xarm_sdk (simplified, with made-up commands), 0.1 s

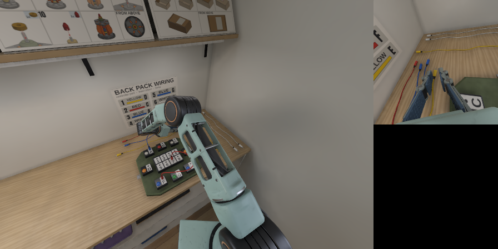R 643 242 61, 62 -51 -59, -63 -77 0, 21. Head 2 42. Camera 3 138 684, 74 3 -67, 4 -100 0
arm.set_servo_cartesian([643.4, 242.4, 61.1, 179.7, -53.9, -39.1])
arm.set_gripper_position(131)
head.move(2.4, 42.0)

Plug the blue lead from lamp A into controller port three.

arm.set_servo_cartesian([646.3, 242.5, 60.7, 179.7, -53.8, -39.1])
head.move(2.3, 41.9)
